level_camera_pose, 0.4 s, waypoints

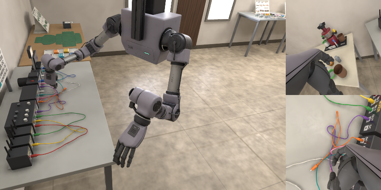R -590 793 1248, -9 67 74, -11 73 -67, 7, tips 15 31 109, 22 61 110, 5 44 74, -11 41 66, -27 38 60. L -22 635 514, 0 100 0, 63 0 78, 96, tips 15 12 123, 26 -106 124, 5 -106 125, -16 -106 122, -40 -102 103. Base. Camera 897, 4 57 82, 100 -6 0
R352698562491567574489573433007t500500500i500500500m500500500r500500500l500500500 L495659378500600500563500578096t500500500i500500500m500500500r500500500l500500500 B500500500

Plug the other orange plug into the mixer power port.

R355701568481575564536566434006
